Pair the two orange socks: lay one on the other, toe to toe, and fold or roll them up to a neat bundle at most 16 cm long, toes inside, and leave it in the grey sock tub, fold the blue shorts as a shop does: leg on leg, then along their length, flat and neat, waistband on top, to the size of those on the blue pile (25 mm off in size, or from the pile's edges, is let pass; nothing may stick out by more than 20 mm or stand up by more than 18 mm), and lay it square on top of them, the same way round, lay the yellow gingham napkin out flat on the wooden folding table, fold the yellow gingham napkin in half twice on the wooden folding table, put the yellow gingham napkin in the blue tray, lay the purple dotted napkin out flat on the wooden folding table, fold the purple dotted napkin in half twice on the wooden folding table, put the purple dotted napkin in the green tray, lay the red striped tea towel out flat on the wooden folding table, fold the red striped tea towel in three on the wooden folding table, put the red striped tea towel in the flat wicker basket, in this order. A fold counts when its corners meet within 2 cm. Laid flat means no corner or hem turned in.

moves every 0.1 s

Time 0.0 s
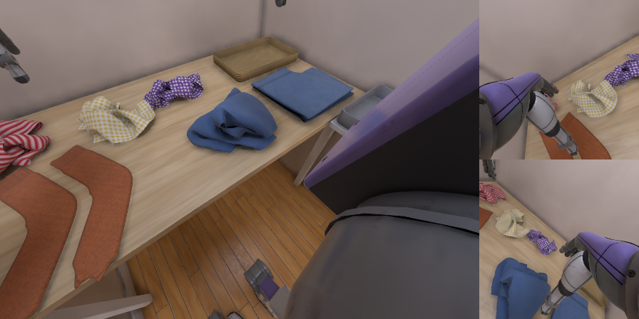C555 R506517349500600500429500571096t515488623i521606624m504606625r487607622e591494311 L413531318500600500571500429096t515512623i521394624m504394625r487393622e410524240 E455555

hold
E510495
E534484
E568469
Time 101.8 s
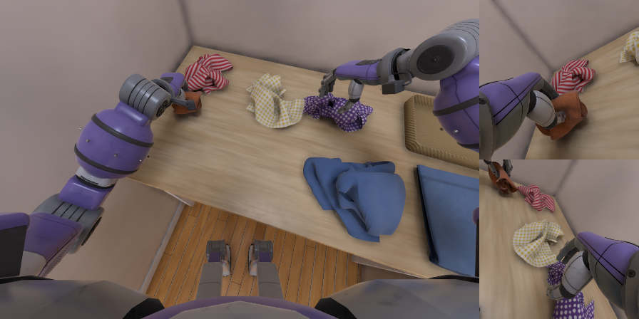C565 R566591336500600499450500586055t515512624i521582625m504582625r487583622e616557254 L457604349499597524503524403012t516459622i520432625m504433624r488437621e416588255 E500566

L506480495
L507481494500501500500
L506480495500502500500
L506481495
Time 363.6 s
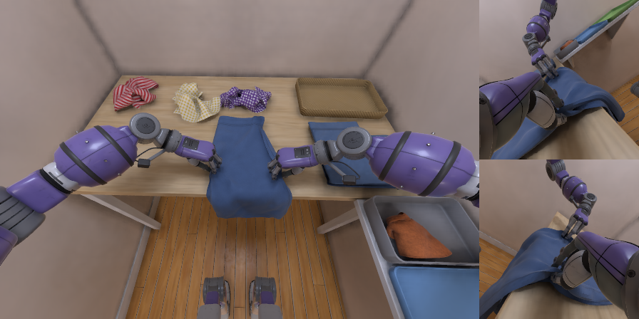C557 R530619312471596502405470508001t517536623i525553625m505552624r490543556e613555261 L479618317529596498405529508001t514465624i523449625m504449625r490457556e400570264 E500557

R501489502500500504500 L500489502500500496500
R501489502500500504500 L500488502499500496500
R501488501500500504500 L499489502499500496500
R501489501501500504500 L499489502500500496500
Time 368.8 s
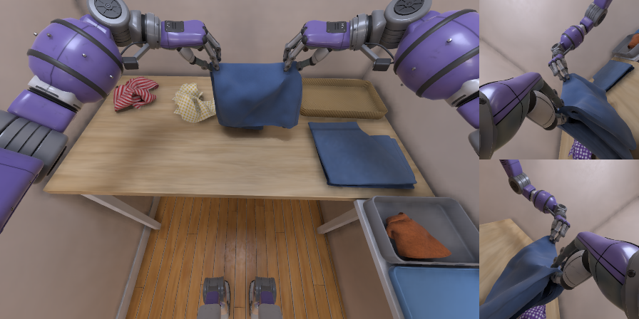C557 R534561366452582531414449500001t517537623i525553625m505551624r490543556e600543285 L483561367548582531413550500001t514465624i523449625m504449625r490457556e414553289 E500557

R501494520504501499500 L501494518503497500500
R501494514503501500500 L500494512503498500500
R501498507 L500497506
L500499502
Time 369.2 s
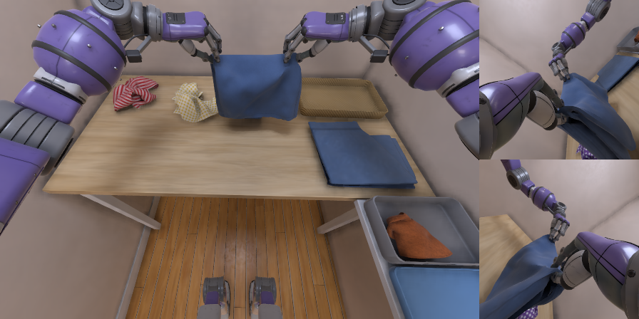C557 R535559371452581534414450499001t517537623i525553625m505551624r490543556e595542289 L483559372547581535413550500001t514465624i523449625m504449625r490457556e417551291 E500557

L500500500500499500500
hold
hold
hold
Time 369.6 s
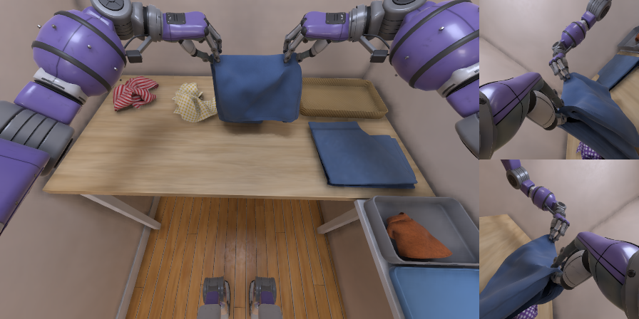C557 R535559371453581534414450499001t517537623i525553625m505551624r490543556e595542289 L483559372547581535413550499001t514465624i523449625m504449625r490457556e417551291 E500557

hold
hold
hold
hold
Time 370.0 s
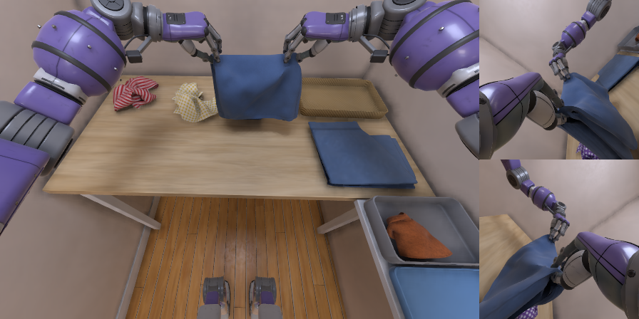C557 R535559371453581534414450499001t517537623i525553625m505551624r490543556e595542288 L483559372547581535413550499001t514465624i523449625m504449625r490457556e417551291 E500557

hold
hold
hold
hold
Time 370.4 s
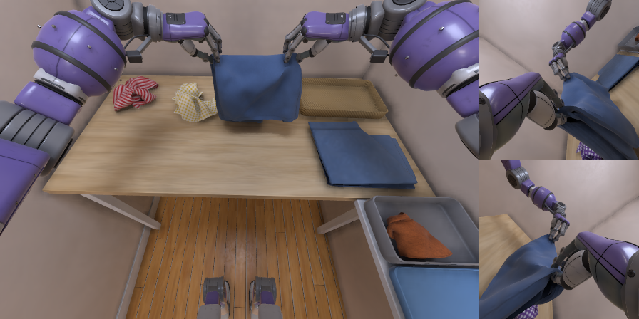C557 R535559371453581534414450499001t517537623i525553625m505551624r490543556e595542288 L483559372547581535413550499001t514465624i523449625m504449625r490457556e417551291 E500557

hold
hold
hold
hold
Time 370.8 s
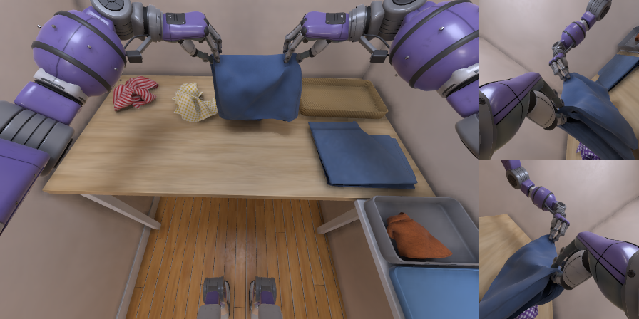C557 R535559371453581534414450499001t517537623i525553625m505551624r490543556e595542288 L483559372547581535413550499001t514465624i523449625m504449625r490457556e417551291 E500557

hold
hold
hold
hold
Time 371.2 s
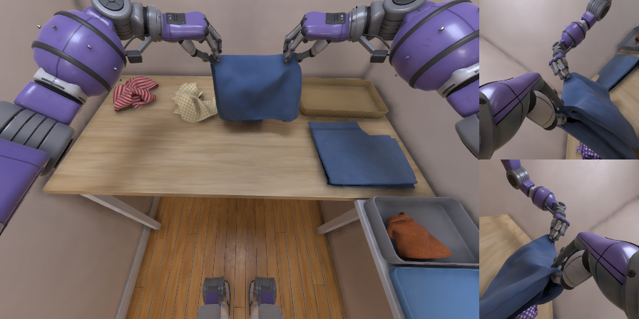C557 R535559371453581534414450499001t517537623i525553625m505551624r490543556e595542288 L483559372547581535413550499001t514465624i523449625m504449625r490457556e417551291 E500557

hold
hold
hold
hold
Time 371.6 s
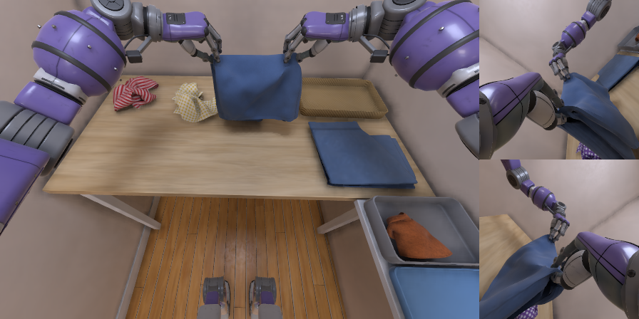C557 R535559371453581534414450499001t517537623i525553625m505551624r490543556e595542288 L483559372547581535413550499001t514465624i523449625m504449625r490457556e417551291 E500557

hold
hold
hold
hold
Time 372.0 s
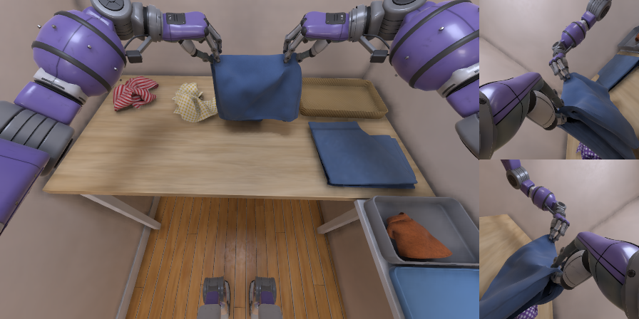C557 R535559371453581534414450499001t517537623i525553625m505551624r490543556e595542288 L483559372547581535413550499001t514465624i523449625m504449625r490457556e417551291 E500557

hold
hold
hold
hold
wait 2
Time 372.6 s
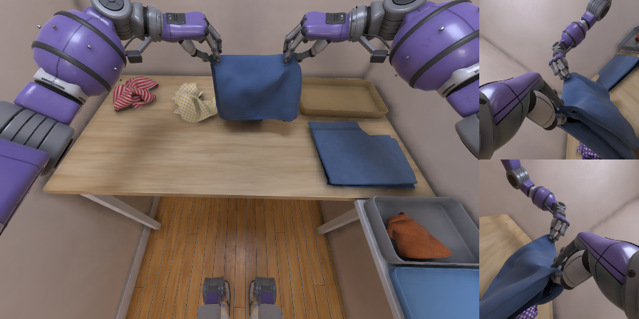C557 R535559371453581534414450499001t517537623i525553625m505551624r490543556e595542288 L483559372547581535413550499001t514465624i523449625m504449625r490457556e417551291 E500557

hold
hold
hold
hold
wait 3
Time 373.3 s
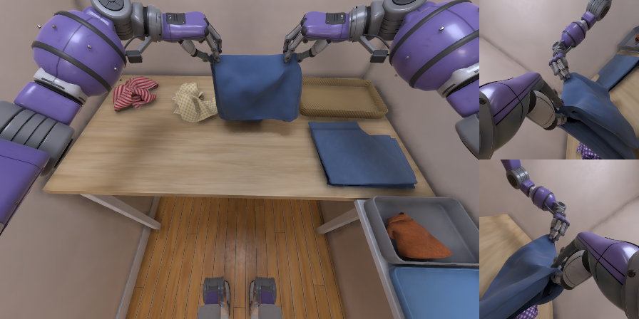C557 R535559371453581534414450499001t517537623i525553625m505551624r490543556e595542288 L483559372547581535413550499001t514465624i523449625m504449625r490457556e417551291 E500557

hold
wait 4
R500504501499500500500 L500504501499501500500
R500509501498499500500 L500509501498501500500
R499515499497498500500 L499515499496502500500
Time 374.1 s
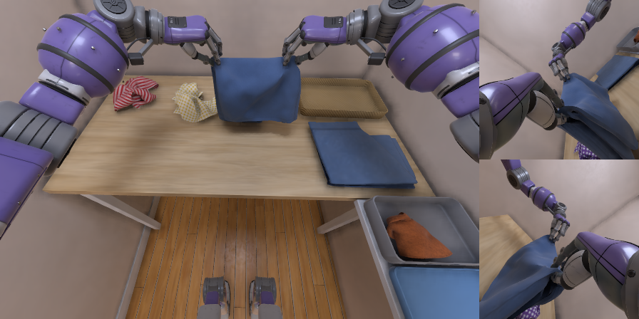C557 R534562372452582532414450499001t517537623i525553625m505551624r490543556e594542289 L483562372547582533414550499001t514465624i523449625m504449625r490457556e418552292 E500557

R499518495496498500500 L498518495496502500500
R499519490495498500500 L499518490496502500500
R499519487496498500500 L498518487496503501500e494506494
R499518485496497500500 L498519485496503501500e493506493
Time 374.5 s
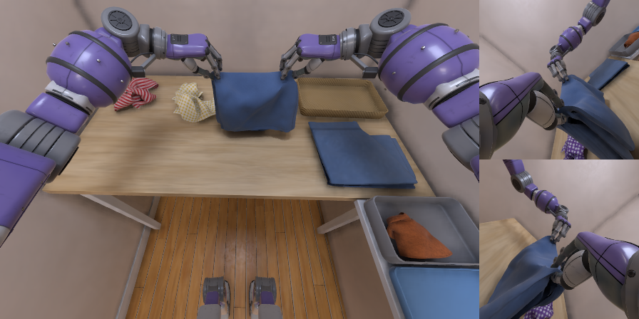C557 R534570367451584525414450500001t517537623i525553625m505551624r490543556e594546288 L482570367548584526413550500001t514465624i523449625m504449625r490457556e417555290 E500557

R499517485496497500500 L498518485496502500500e493508492
R498517483496498500500 L498517484496502500500
R497516482496498500500 L497516483496502500500
R498514481496498500500 L497513481496502500500
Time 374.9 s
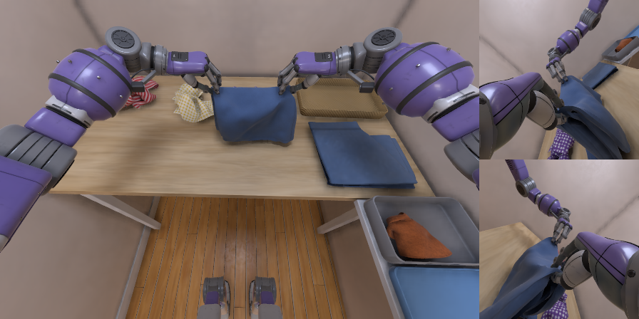C557 R533577360450585519414450500001t517537623i525553625m505551624r490543556e597549285 L482578360549585519413550499001t514465624i523449625m504449625r490457556e414559286 E500557

R498513480496498500500e510503490 L496513480496502500500
R497512480497498500500 L497512480497502500500
R497512480497498500500 L497512480497502500500
R497512480496498500500 L497512480496502500500
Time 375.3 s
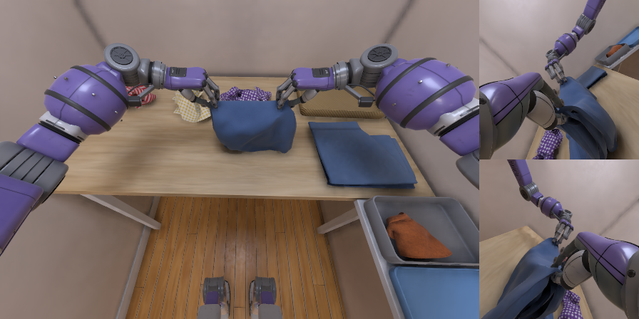C557 R532583351450586513414450500001t517537623i525553625m505551624r490543556e601551280 L480583351549586514413550499001t514465624i523449625m504449625r490457556e410562281 E500557

R497512480496497500500 L497512480496502500500
R497512480497497500500 L497512481496502500500
R498513479497498500500 L497513481496503500500
R498512480496498500500 L498512481497503499500
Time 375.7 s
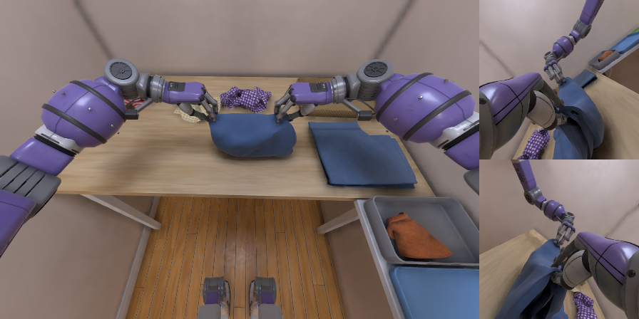C557 R531588342450586507413450500001t517537623i525553625m505551624r490543556e604554276 L479589342550587508413550500001t514465624i523449625m504449625r490457556e406565276 E500557

R499513480496498500500 L498512480497502500500e491503489
R498513481496498500500 L497512480496502500500e491502489
R498513481496498500500 L498512480496502500500e493503489
R498513480496497500500 L498514480496502500500e493504488
